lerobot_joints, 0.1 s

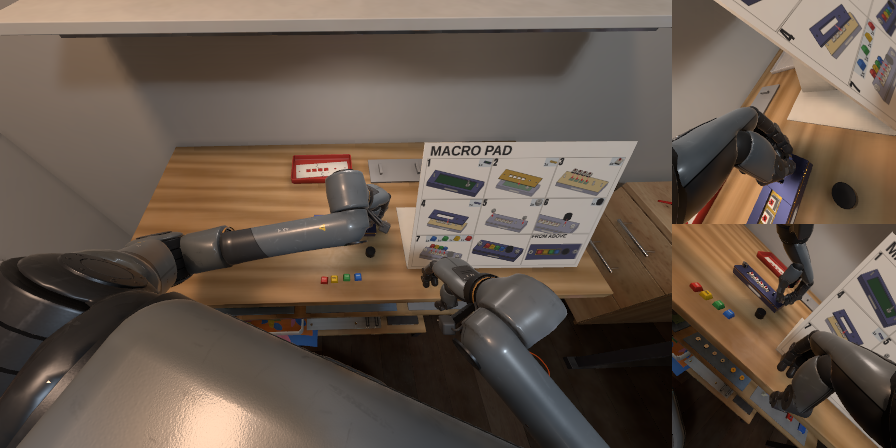R joints -5 45 -42 143 13 -75 28, 369 -100 53, -5 -3 -100, 85 52 -5, 31, tips 17 23 123, 26 71 125, 6 71 125, -13 40 67. L joints 20 40 -48 120 15 -72 48, 510 82 42, 0 1 -100, -96 27 0, 7, tips 17 -34 123, 25 -58 124, 6 -57 125, -13 -42 57. Torso joints 633. Head 22 56. Camera 115 27 596, 52 21 -83, 37 -93 0
{"right_j1.pos": -5.2, "right_j2.pos": 44.7, "right_j3.pos": -41.7, "right_j4.pos": 143.4, "right_j5.pos": 12.8, "right_j6.pos": -74.6, "right_j7.pos": 28.5, "right_grip.pos": 33, "right_thumb_x.pos": 16.7, "right_thumb_y.pos": 22.8, "right_thumb_z.pos": 123.4, "right_index_x.pos": 25.7, "right_index_y.pos": 70.6, "right_index_z.pos": 124.6, "right_middle_x.pos": 5.6, "right_middle_y.pos": 70.6, "right_middle_z.pos": 124.5, "right_ring_x.pos": -13.1, "right_ring_y.pos": 40.5, "right_ring_z.pos": 66.9, "left_j1.pos": 19.7, "left_j2.pos": 40.4, "left_j3.pos": -48.3, "left_j4.pos": 120.0, "left_j5.pos": 14.5, "left_j6.pos": -72.3, "left_j7.pos": 47.9, "left_grip.pos": 7, "left_thumb_x.pos": 17.1, "left_thumb_y.pos": -34.5, "left_thumb_z.pos": 123.4, "left_index_x.pos": 24.5, "left_index_y.pos": -58.0, "left_index_z.pos": 124.2, "left_middle_x.pos": 5.6, "left_middle_y.pos": -57.0, "left_middle_z.pos": 124.7, "left_ring_x.pos": -13.5, "left_ring_y.pos": -41.9, "left_ring_z.pos": 56.6, "t1.pos": 633.2, "pan.pos": 21.9, "tilt.pos": 56.0}

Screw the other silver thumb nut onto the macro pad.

{"right_j1.pos": -5.1, "right_j2.pos": 44.6, "right_j3.pos": -41.7, "right_j4.pos": 143.4, "right_j5.pos": 12.9, "right_j6.pos": -74.6, "right_j7.pos": 28.5, "right_grip.pos": 32, "right_thumb_x.pos": 16.8, "right_thumb_y.pos": 23.4, "right_thumb_z.pos": 123.9, "right_index_x.pos": 25.7, "right_index_y.pos": 70.2, "right_index_z.pos": 124.6, "right_middle_x.pos": 5.6, "right_middle_y.pos": 70.2, "right_middle_z.pos": 124.7, "right_ring_x.pos": -13.2, "right_ring_y.pos": 39.7, "right_ring_z.pos": 66.4, "left_j1.pos": 21.7, "left_j2.pos": 45.6, "left_j3.pos": -47.7, "left_j4.pos": 120.4, "left_j5.pos": 26.3, "left_j6.pos": -63.9, "left_j7.pos": 34.0, "left_grip.pos": 0, "left_thumb_x.pos": 17.8, "left_thumb_y.pos": -42.6, "left_thumb_z.pos": 121.1, "left_index_x.pos": 24.4, "left_index_y.pos": -54.7, "left_index_z.pos": 123.4, "left_middle_x.pos": 5.6, "left_middle_y.pos": -53.5, "left_middle_z.pos": 122.7, "left_ring_x.pos": -13.4, "left_ring_y.pos": -43.4, "left_ring_z.pos": 56.1, "t1.pos": 633.1, "pan.pos": 21.9, "tilt.pos": 56.0}
